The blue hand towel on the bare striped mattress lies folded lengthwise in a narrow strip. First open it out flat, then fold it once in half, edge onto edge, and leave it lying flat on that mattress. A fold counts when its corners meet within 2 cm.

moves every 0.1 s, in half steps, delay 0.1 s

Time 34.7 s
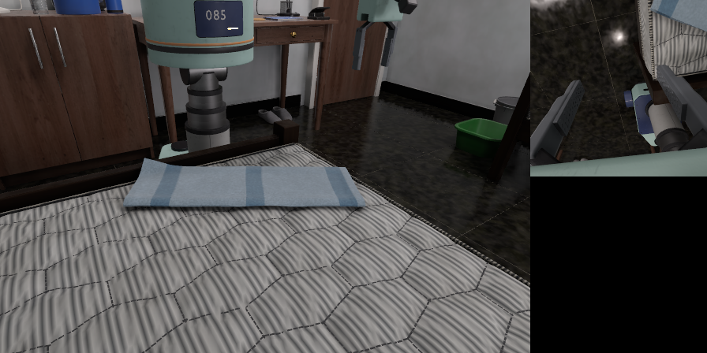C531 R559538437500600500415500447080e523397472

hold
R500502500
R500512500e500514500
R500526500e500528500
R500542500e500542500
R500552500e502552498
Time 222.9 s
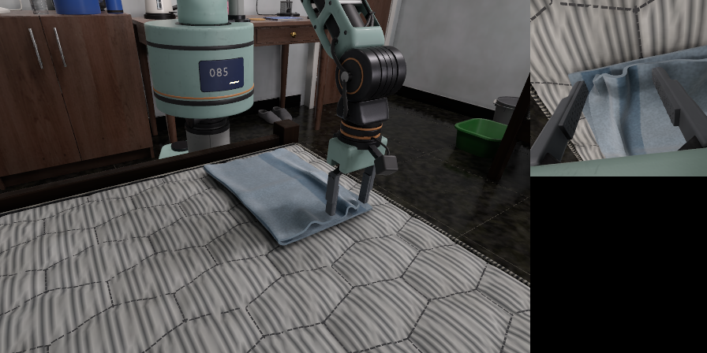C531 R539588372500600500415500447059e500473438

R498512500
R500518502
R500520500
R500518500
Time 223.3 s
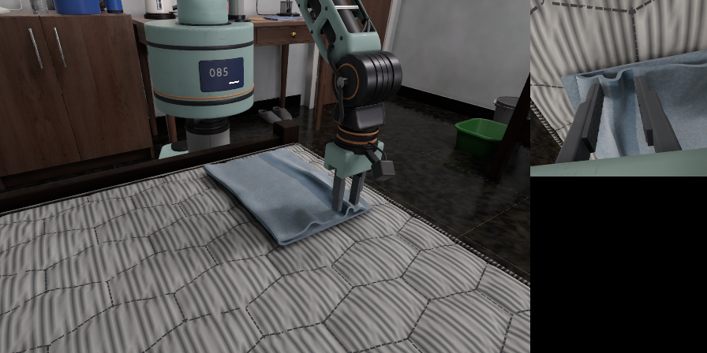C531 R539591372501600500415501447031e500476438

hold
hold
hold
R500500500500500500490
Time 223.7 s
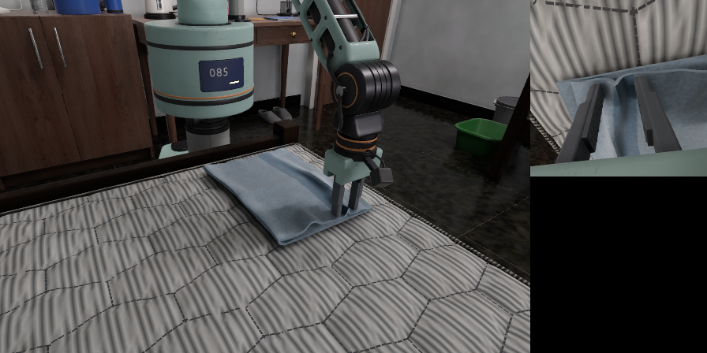C531 R539593372501600500415501447031e500477438

R498500500500500500490
R498502500500500500490
hold
R500500500
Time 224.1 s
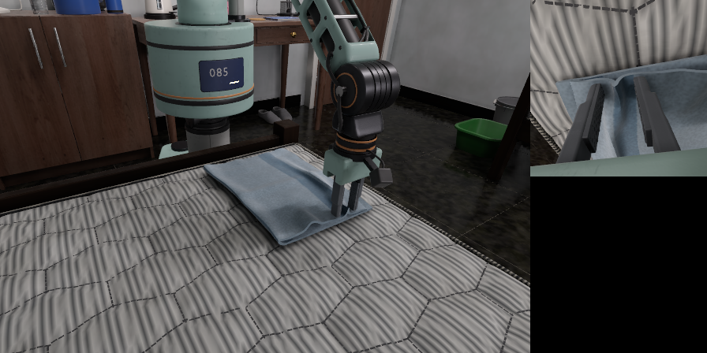C531 R539593372501600500415501447021e500477438

hold
R498500498500500500492
R495502497
R493504495500500500493
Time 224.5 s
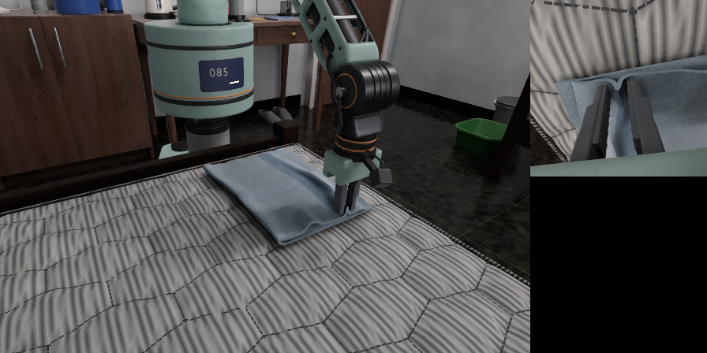C531 R539593371501600500415501447013e500478438

R491504496500500500487
R491504496
R491506496
R493504495
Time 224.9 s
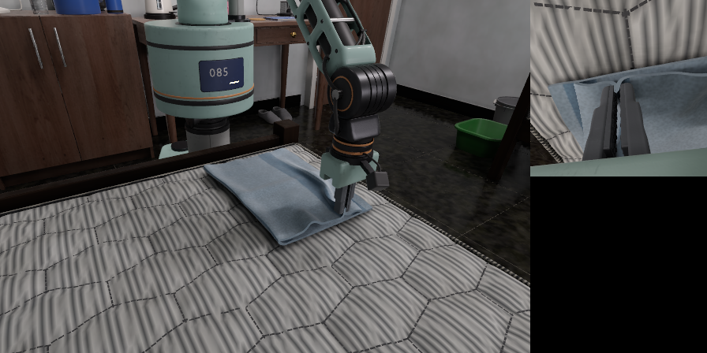C531 R537594371501600500415501447004e499479437

hold
R498496498
R498490498
R498482498
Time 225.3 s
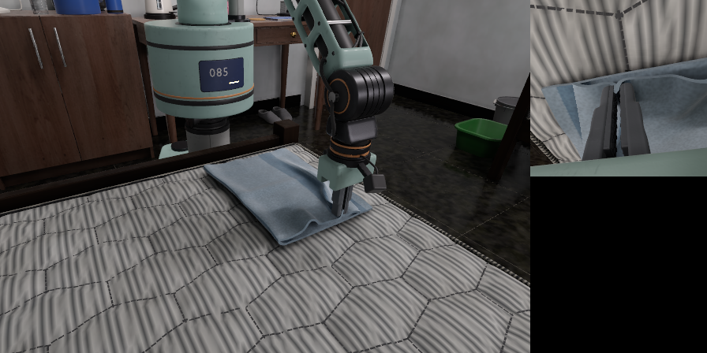C531 R536595370501600500415501447004e499479437

R496474499
R495472497
R495472497
R495478497
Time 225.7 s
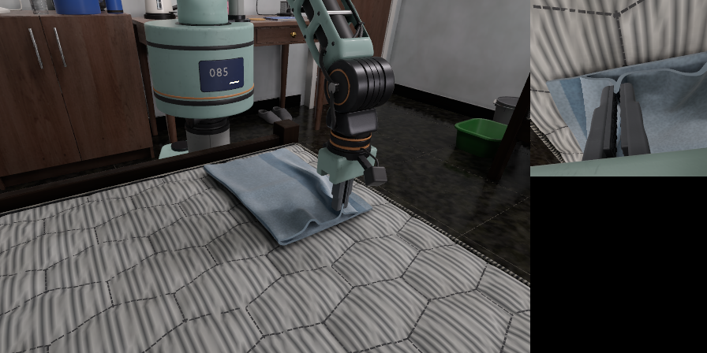C531 R536590370501600500415501447004e498474437

hold
hold
hold
R505500503508500488500
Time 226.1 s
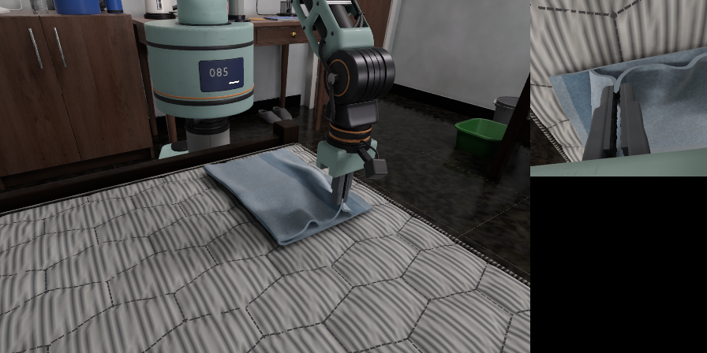C531 R535588369501600500415501447004e498473437

R510502506517500474500
R512504508523500464500
R514506509524500462500
R517506511524500462500
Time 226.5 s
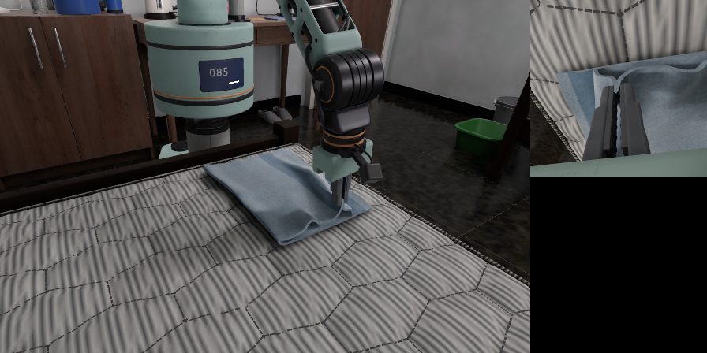C531 R537589370515598510417518448004e489477432

R514510509522500462500
R510512508518500469500
R505516505510500481500
R502520502503502493500
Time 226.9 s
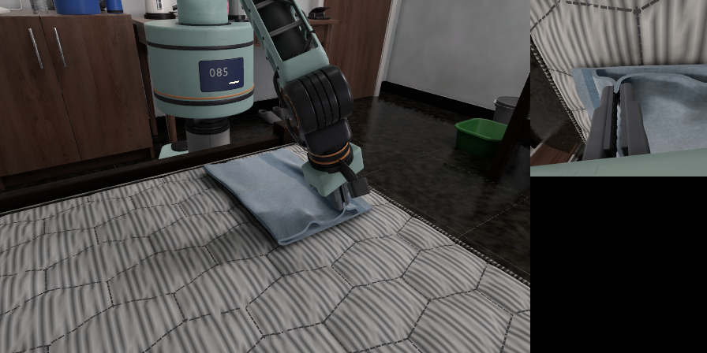C531 R539591372535591522423541451004e481487429

R500520500498500502510
R498516498495500507509
R498512500494500510516
R500506500492500512500
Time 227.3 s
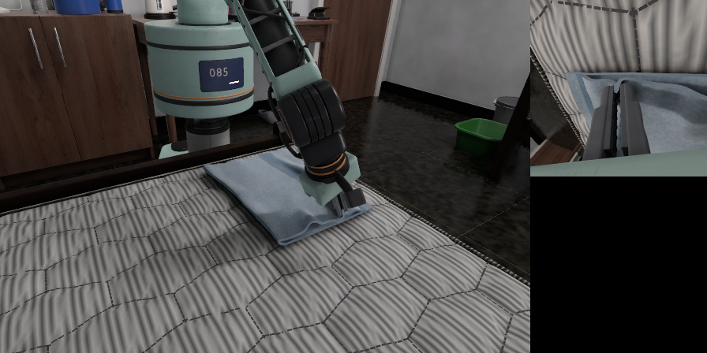C531 R539594372535591522423541451004e482489430

R502502502493500514522
R502500502491500514500
R500502502491500514500
R500506500490500512500
